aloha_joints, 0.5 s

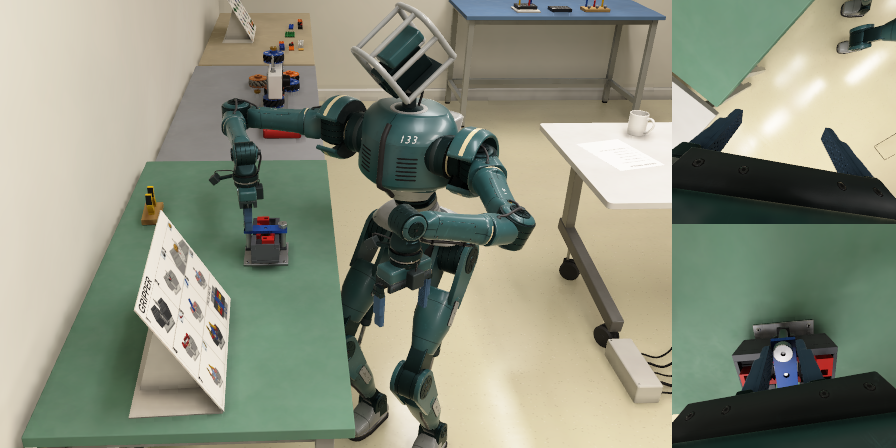R joints 89 72 -90 124 -90 90 94, 366 -293 103, 0 0 -100, -67 -74 0, 33. L joints 83 44 -65 73 -101 107 -80, 550 325 173, 0 0 -100, -96 28 0, 110. Torso joints 360. Base. Camera 1655 977 1046, -71 -53 -46, -60 80 1
[1.452, 0.776, -1.142, 1.274, -1.756, 1.872, -1.400, 1.00, 1.554, 1.253, -1.566, 2.158, -1.578, 1.565, 1.639, 0.30, 0.360, 0.000, 0.000, 0.000]

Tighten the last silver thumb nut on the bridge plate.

[1.452, 0.776, -1.142, 1.274, -1.756, 1.872, -1.400, 1.00, 1.517, 1.250, -1.521, 2.156, -1.584, 1.582, 0.577, 0.30, 0.360, 0.000, 0.000, 0.000]
